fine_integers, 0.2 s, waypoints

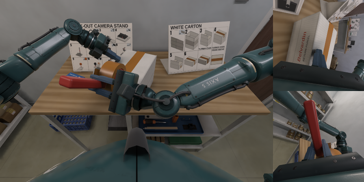R 346 123 1129, 38 92 -1, 61 -25 75, 23. L 595 93 1054, 6 -76 -64, -28 -63 72, 0. Base. Head 0 48. Camera 108 0 1359, 67 0 -74, 0 -100 0
34620,12303,112888,-10919,-17687,-20409,2293,59460,9278,105362,22615,-2854,2177,0,0,0,0,18,8385

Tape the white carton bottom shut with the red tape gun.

35879,11872,113790,-11368,-17007,-20020,18,59401,9290,104812,22716,-2862,2094,0,-9,0,1,21,8380
